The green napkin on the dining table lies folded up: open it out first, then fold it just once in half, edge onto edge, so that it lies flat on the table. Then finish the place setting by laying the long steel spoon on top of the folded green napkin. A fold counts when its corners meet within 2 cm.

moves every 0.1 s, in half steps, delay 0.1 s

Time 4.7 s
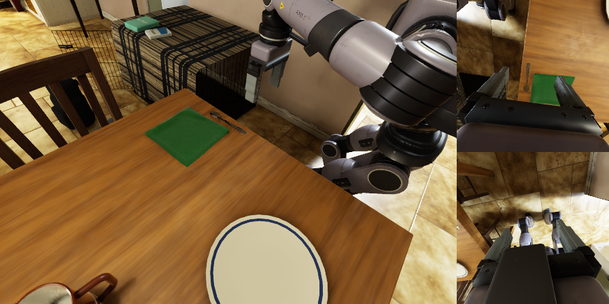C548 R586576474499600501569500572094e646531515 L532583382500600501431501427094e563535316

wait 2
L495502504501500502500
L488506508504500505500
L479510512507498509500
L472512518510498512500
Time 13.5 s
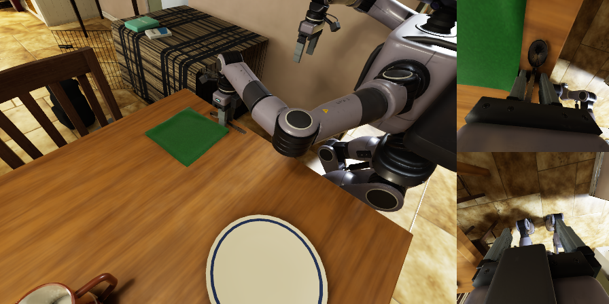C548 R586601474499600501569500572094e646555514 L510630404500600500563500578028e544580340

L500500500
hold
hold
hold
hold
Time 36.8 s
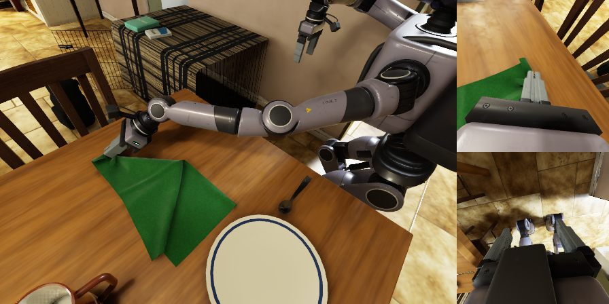C548 R586601474499600501569500572094e646555515 L426624359424563482477500597002e539588358

L500500500500500500540
L500500500500500500540
L500500500500500500520
hold
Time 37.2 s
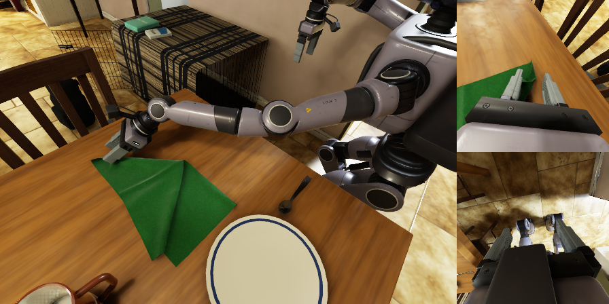C548 R586601474499600501569500572094e646555515 L426624359424563482477500597042e539588358

hold
hold
hold
hold
L500502500499504504500
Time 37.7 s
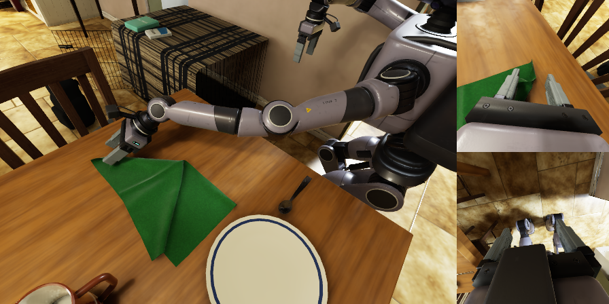C548 R586601474499600501569500572094e646555515 L426624359424563482477500597054e539588358

L500504500496508509500
L500506500497510511500
L501504502497512513500
L501506502499510511500
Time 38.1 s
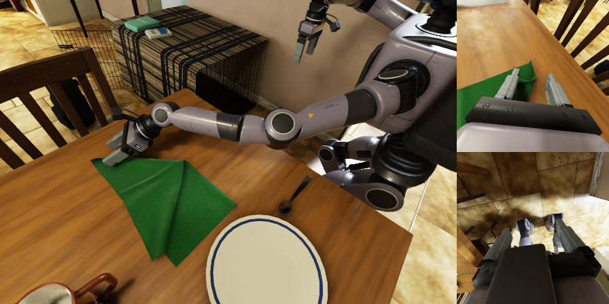C548 R586601474499600501569500572094e646555515 L426625359419557485482500598054e541590353

L502510499
L501512502
L500512500
L500512500
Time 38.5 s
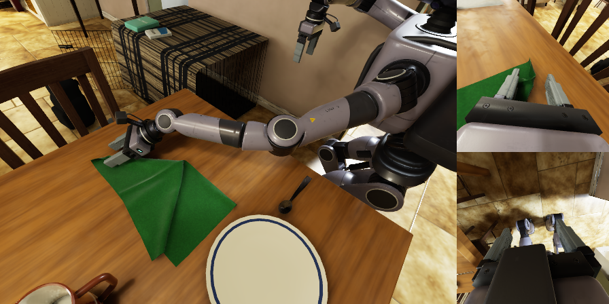C548 R586601474499600501569500572094e646555515 L426627359417554488485500599054e542592350

L500512500
L500500500
hold
hold
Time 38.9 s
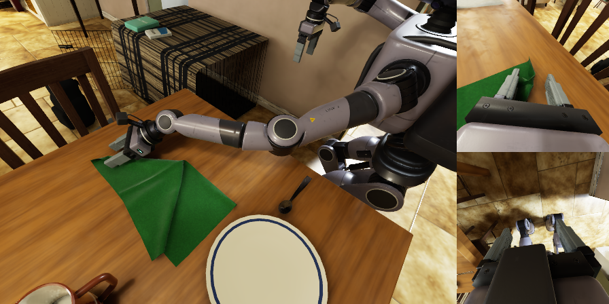C548 R586601474499600501569500572094e646555515 L426627359417554488485500599054e542592350

hold
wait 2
L494500514
L485502529
L481502536
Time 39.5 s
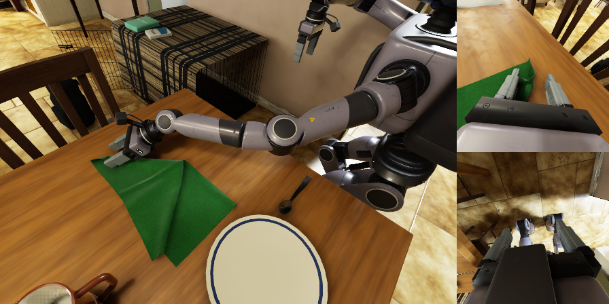C548 R586601474499600501569500572094e646555515 L426627360417554488485500599054e542592351

L483504534
L484504532
L485506529
L490500522e486464575
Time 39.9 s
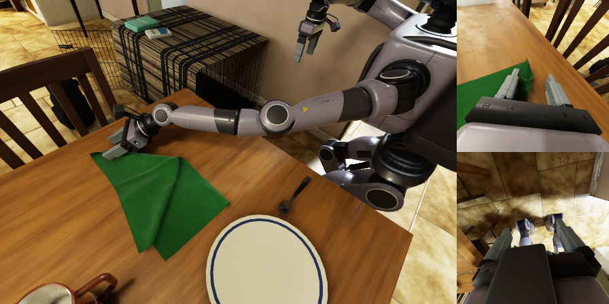C548 R586601474499600501569500572094e646555514 L422627367417554488485500599054e539590364

L496484514e492478523
L499476504e497496476
L501484498
hold
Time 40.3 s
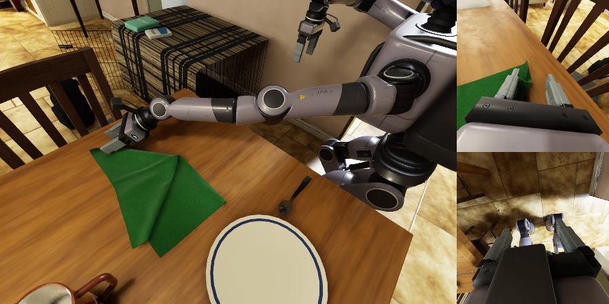C548 R586601474499600501569500572094e646555515 L420624370417554488485500599054e537585370

hold
hold
hold
L504480499
L513460496500498500470
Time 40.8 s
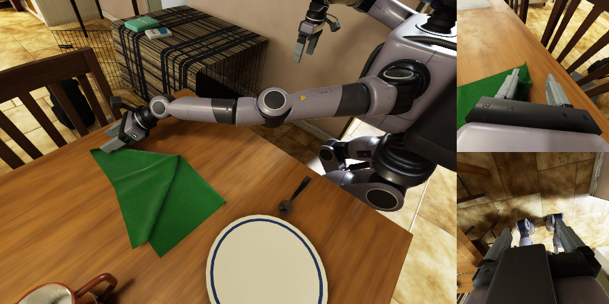C548 R586601474499600501569500572094e646555515 L420624370417554488485500599054e537585368

L529454477501494496500
L544460456504490491500
L554474433506486486500
L558490419508482483500
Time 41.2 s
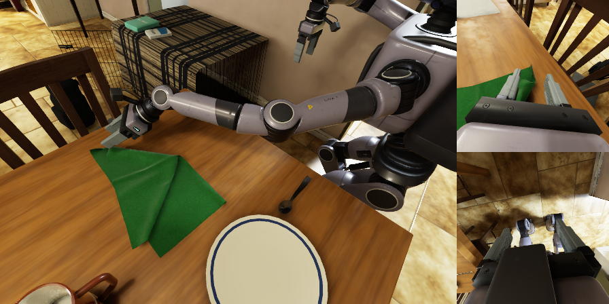C548 R586601474499600501569500572094e646555515 L426615366419557485481500598034e540585353

L559500415508480483500
L558500413507480481500
L560500412507480481500
L560500412507480481500
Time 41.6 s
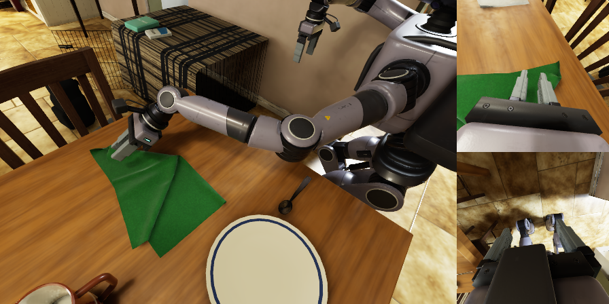C548 R586601474500600501569500572094e646555515 L438614348429567477468498595024e546582337

L560502410507478481500
L558502413508478483500
L558502413508480483500
L560502412507480481500
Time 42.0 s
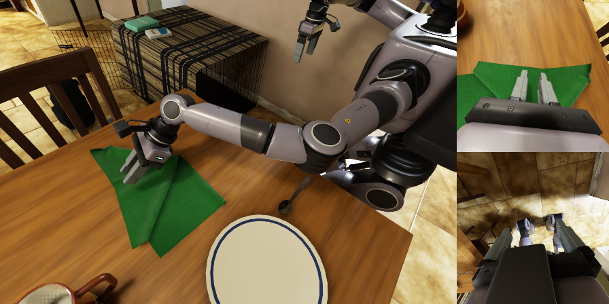C548 R586601474500600501569500572094e646555515 L451614330442576471454498589024e552576325

L559512415510480483500
L558522417510480485500
L556532418508478485500
L553536423509480487500
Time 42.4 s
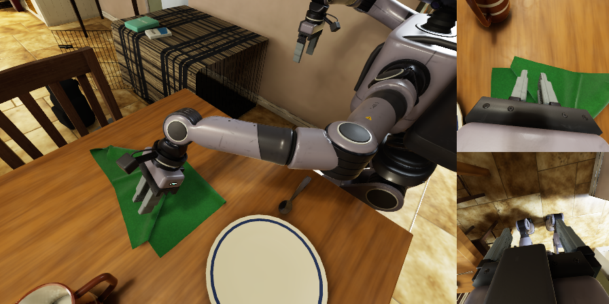C548 R586601474499600501569500572094e646555515 L463617312456584469441499581024e559569318

L543534438507484490500
L531524454506488492500
L517514479
hold
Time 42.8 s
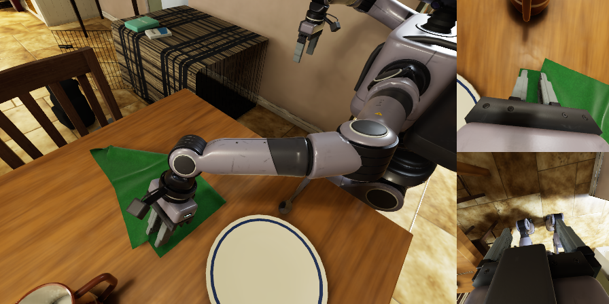C548 R586601474499600501569500572094e646555515 L472623299466589468432500573024e563565315

L500500500
hold
hold
L498502499
L496506495
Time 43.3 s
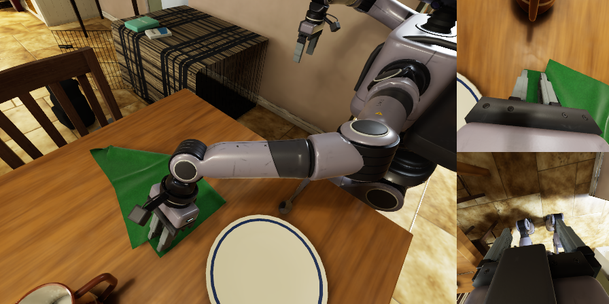C548 R586601474499600501569500572094e646555515 L473624298467589469431500573024e563565315

L494508493
L494508493
L494506493500498500500
L496506493
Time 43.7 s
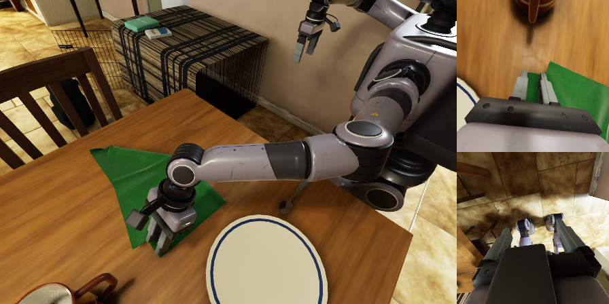C548 R586601474499600501569500572094e646555515 L472626296467589469431500573024e562566316

L498508494
L499512498
L500512500
L500512500
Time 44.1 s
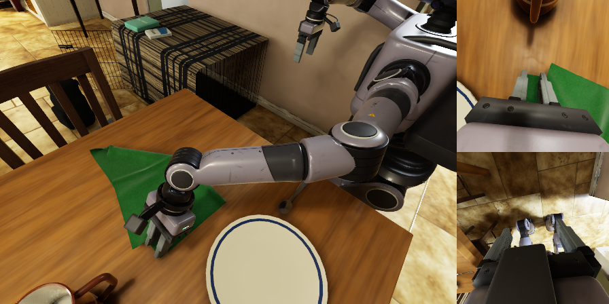C548 R586601474499600501569500572094e646555515 L472628295468589468431500572024e561567316

L500512500
L500512500
L500500500
hold
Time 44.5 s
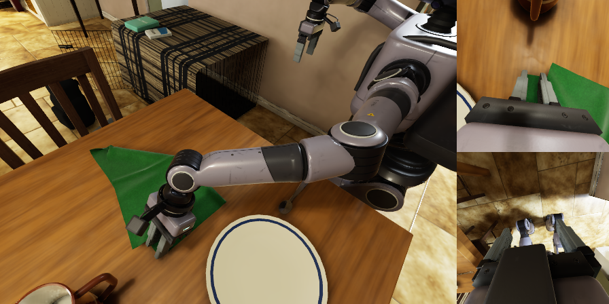C548 R586601474499600501569500572094e646555515 L472629295467589468431500572024e561567316

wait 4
L498504501
L498506501500500500490
L501506502500500500490
L500506500500500500490
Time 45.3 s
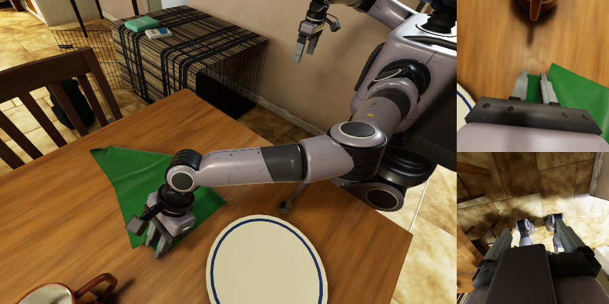C548 R586601474499600501569500572094e646555515 L471629295467589468430500572024e561567317

hold
hold
L499506502502502499493
L499506502502502499493
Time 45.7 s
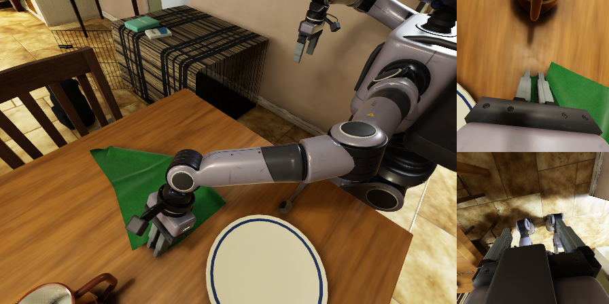C548 R586601474499600501569500572094e646555515 L472629295467589468430500572014e561567316

L498506501500500500493
L498506501500500500495
hold
hold
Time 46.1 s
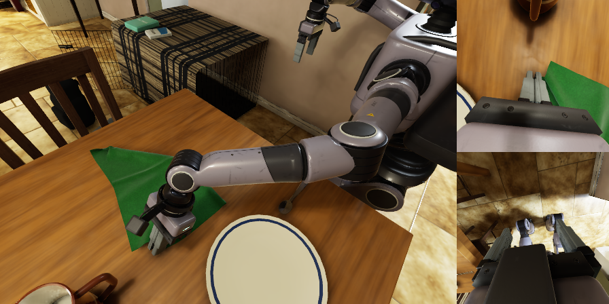C548 R586601474499600501569500572094e646555515 L472629295467589468431500572005e561567316

hold
hold
hold
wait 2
L508484508501496498500
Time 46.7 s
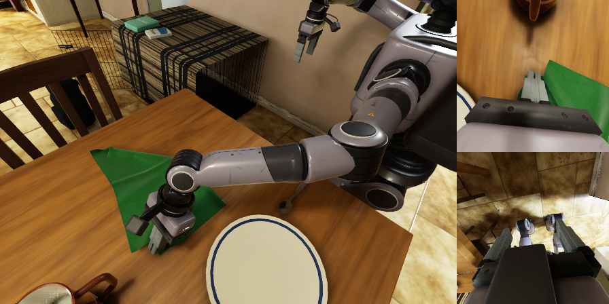C548 R586601474499600501569500572094e646555515 L471628295467589469431500572002e561567316

L519460515503492497500
L527430523506488498500
L532416526508486500500
L527426523506488498500
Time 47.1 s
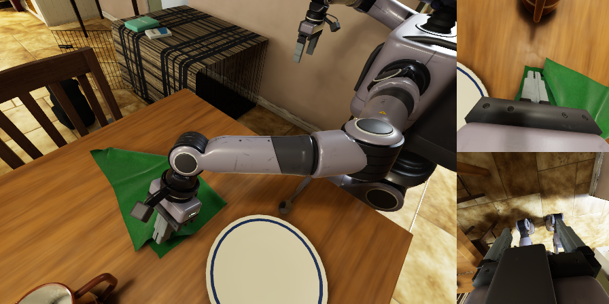C548 R586601474500600501569500572094e646555515 L476618299470590469426499568002e564564314

L519446517504492499500
L511472509
L505490503502498499500
hold
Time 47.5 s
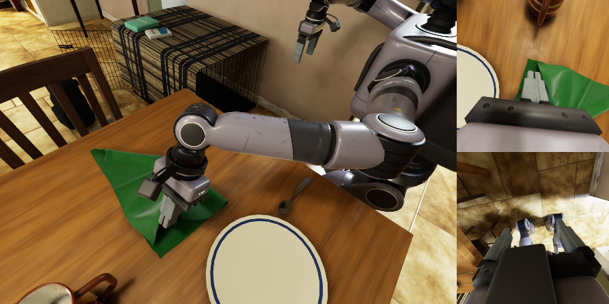C548 R586601474499600501569500572094e646555514 L479609302472591470423498564002e567559313

hold
hold
hold
hold
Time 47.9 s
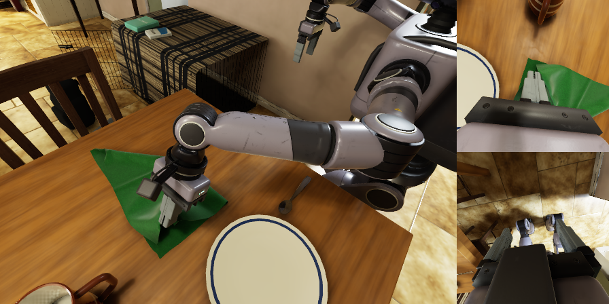C548 R586601474499600501569500572094e646555515 L479609302472591470423497564002e567560313

hold
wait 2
L512484511501494504500
L525464524500488508500
L541446536502484514500
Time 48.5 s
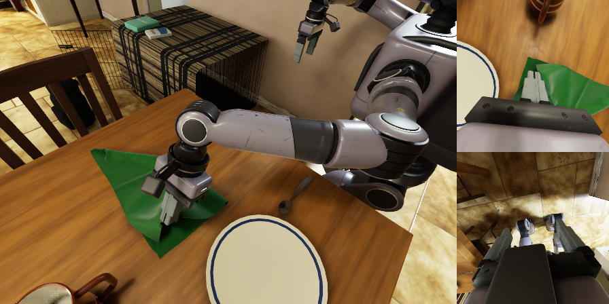C548 R586601474500600501569500572094e646555515 L481607304471591469421496562002e568559312

L550438544504480515500e550470478
L557440548505478517500
L560448552505476519500
L563458553508476523500
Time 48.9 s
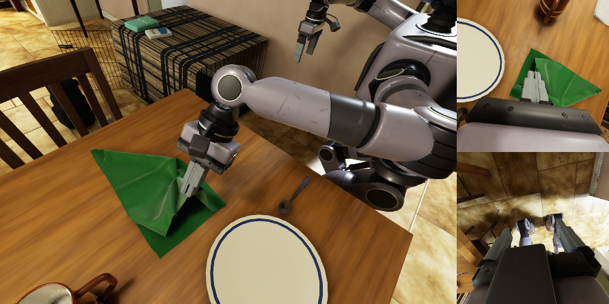C548 R586601474500600501569500572094e646555515 L491594313464587466415484550002e578552308

L561468555511476524500
L564480557511476524500
L564488559513476523500
L569500560521476515500
